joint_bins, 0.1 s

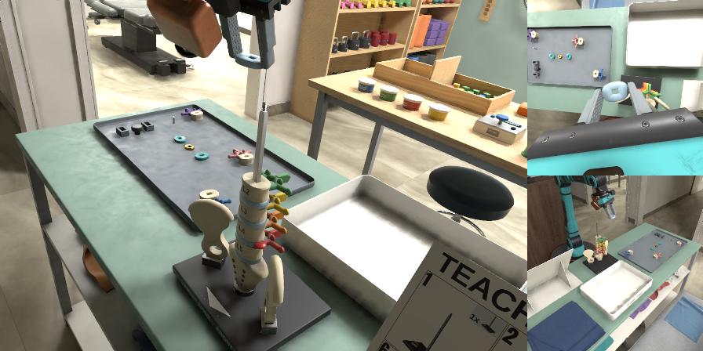R joints 5 -6 90 11 76 157, 667 -8 1133, 36 16 -92, 31 -95 -4, 45. Camera 337 -446 1268, 56 65 -52, 79 -60 10

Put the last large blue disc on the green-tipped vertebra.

134 125 131 126 127 134 82
